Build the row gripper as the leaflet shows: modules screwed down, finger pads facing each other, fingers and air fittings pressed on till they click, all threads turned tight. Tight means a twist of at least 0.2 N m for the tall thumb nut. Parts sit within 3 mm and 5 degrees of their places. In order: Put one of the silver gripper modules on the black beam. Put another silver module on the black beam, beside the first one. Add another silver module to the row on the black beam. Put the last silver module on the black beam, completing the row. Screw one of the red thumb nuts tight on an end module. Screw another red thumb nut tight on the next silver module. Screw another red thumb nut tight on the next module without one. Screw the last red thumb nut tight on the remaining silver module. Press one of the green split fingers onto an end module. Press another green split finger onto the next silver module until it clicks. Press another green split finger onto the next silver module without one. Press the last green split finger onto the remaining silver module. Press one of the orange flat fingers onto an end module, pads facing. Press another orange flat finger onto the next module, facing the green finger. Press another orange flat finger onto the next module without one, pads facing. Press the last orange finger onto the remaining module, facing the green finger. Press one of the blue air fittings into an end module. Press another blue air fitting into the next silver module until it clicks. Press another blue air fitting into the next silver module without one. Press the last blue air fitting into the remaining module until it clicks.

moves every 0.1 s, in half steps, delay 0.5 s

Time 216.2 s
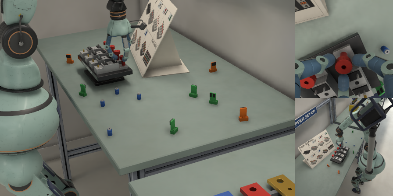C526 R467651662500600500461500408026t500478646i518511645m482508644e412526636

R498502494499402501500t500504500m503507502
R498502494500414500500t500505500m506508502
R501500499500504500500t500505500i499493499m507511503
Rt500505500i498494499m504508503
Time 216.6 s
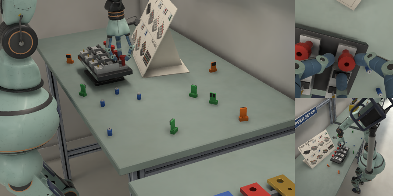C526 R465651662501600499532499405034t500476647i523516648m479505645e410526636

Rt500505500m504499501
Rt500505500i497498499m504497500
Rt500505500m505497500
Rt500505500m505497500
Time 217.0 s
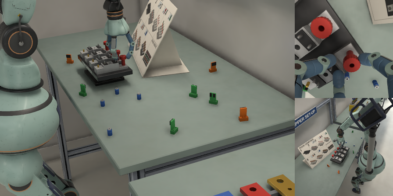C526 R465651661501600499568498426029t500480647i526517648m485507646e410526636

Rt500490500i494496499m490506500
Ri493496498
R499500501500498500500t500489500i492495498m488507499
R497500500500496500500i491495497m494504500
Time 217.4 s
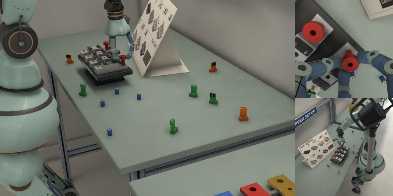C526 R465651661501600498563498422022t500486647i526515648m489506647e410526636

R500500500500490500500m496502500
R506502500501474501500i490494497m497501501
R510502502501460501500t500506500i496497498m503498500
R511502504501456501500i499498499
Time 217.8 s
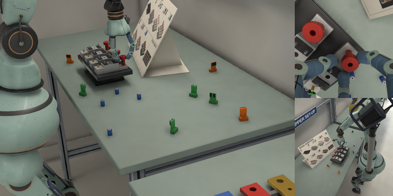C526 R465651662501600499563498422033t500477647i525515648m482511646e410526636

R508502503501466501500m505497500
R504504502501484501500t500506500i502500500m504497500
R503502500500508500500t500505500m504498500
R501500499500534500500t500501500m505497500
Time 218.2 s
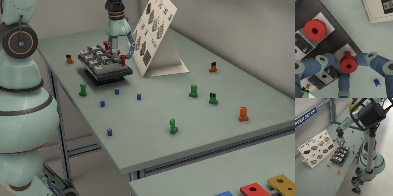C526 R467651662501600499576499435033t500476647i521514647m478513647e411526636

R501500501500550500500t500505497i495497498m505497497
R501500501500556500500t500514493i484490493m515491491
R503500500501556499500t500523487i474485485m524486483
R504500502501558499500t500525486i475486484m525484481
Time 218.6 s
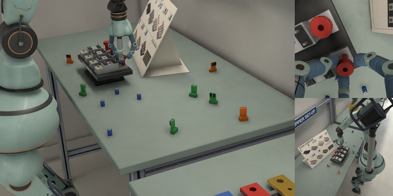C526 R467651662500600500583500444026t500482648i522513646m483510647e413527636

R504498502500558500500t500524486i475488485m523483482
R504498502499558499500m521481482
R506498500499558499500t500522487i472492485m519478483
R506498500501558499500i471494485
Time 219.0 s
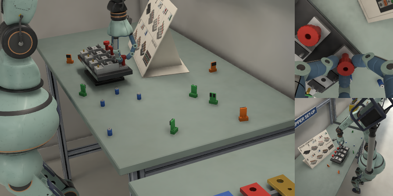C526 R467651662500600500556500417020t500483647i519509645m487510646e413527636

R507498499501558499500i469497485m516475484
R504498496500560500500t500523486i470499485m517473482
R502498496499560499500t501522487i471502486m517472482
R502498496499558499500i471503486m516470481
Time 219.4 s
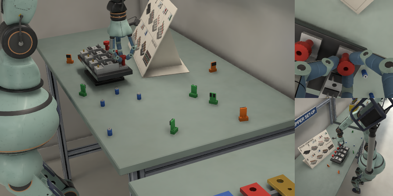C526 R467652662499600500517500401020t500484646i521504644m491513644e413527637

R502498496500560500500t501523487i470504486
R500498497500560500500t501523487i472504488m515468481
R499498499500560500500t501524486i474506488m515466480
R496498498500560500500t501524486i474508489m514464480
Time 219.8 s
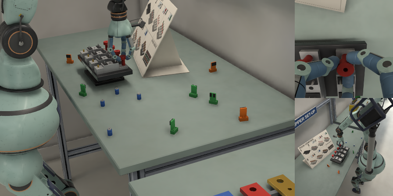C526 R467652663500600500475500403019t500484646i520502644m490514645e413527637

R496498498500548500500
R494500502500526500500t501524486i478504490
Rt501525486i484497492
Rt501526485i493490495m511465481
